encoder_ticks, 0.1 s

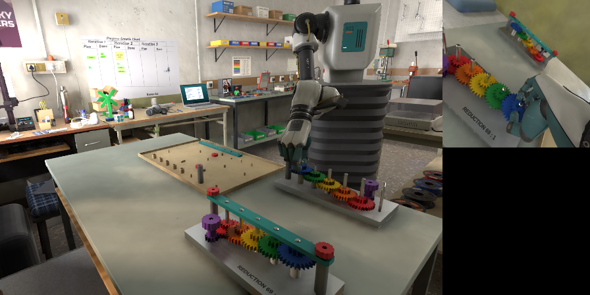R joints 22 -2 86 -14 -72 29, 565 -244 880, 5 9 -99, 89 -45 0, 12, tips 17 28 107, 18 64 108, 6 45 63, -10 43 55, -22 42 50. Torso joints 405. Base. Camera 1265 -348 1160, -94 -16 -30, -16 99 -3
2298,2022,3024,1884,1232,2380,12,17,28,107,18,64,108,6,45,63,-10,43,55,-22,42,50,405,0,0,2048

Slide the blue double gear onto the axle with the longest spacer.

2297,2021,3030,1883,1226,2378,13,17,26,107,18,66,108,6,45,62,-10,43,55,-22,42,50,405,0,0,2048
